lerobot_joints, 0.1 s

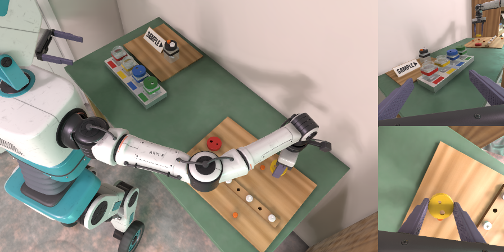R joints 89 87 -86 51 -92 92 -124, 318 -743 66, 0 -1 -100, -100 3 0, 56. L joints 41 82 -63 107 -11 43 -105, 444 202 118, 33 -92 -21, -94 -33 0, 128. Torso joints 340. Base. Camera -199 -640 996, 48 23 -84, 43 -90 0
{"right_j1.pos": 88.6, "right_j2.pos": 87.0, "right_j3.pos": -86.3, "right_j4.pos": 51.2, "right_j5.pos": -91.8, "right_j6.pos": 91.5, "right_j7.pos": -124.4, "right_grip.pos": 44, "left_j1.pos": 40.7, "left_j2.pos": 81.9, "left_j3.pos": -62.9, "left_j4.pos": 107.1, "left_j5.pos": -10.6, "left_j6.pos": 43.4, "left_j7.pos": -104.8, "left_grip.pos": 100, "t1.pos": 340.5, "forward.pos": 0.0, "left.pos": 0.0, "turn_left.pos": 0.0}

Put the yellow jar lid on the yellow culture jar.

{"right_j1.pos": 88.2, "right_j2.pos": 90.2, "right_j3.pos": -85.5, "right_j4.pos": 62.1, "right_j5.pos": -91.4, "right_j6.pos": 92.3, "right_j7.pos": -124.0, "right_grip.pos": 40, "left_j1.pos": 40.7, "left_j2.pos": 81.9, "left_j3.pos": -62.9, "left_j4.pos": 107.1, "left_j5.pos": -10.6, "left_j6.pos": 43.5, "left_j7.pos": -104.8, "left_grip.pos": 100, "t1.pos": 340.5, "forward.pos": 0.0, "left.pos": 0.0, "turn_left.pos": 0.0}
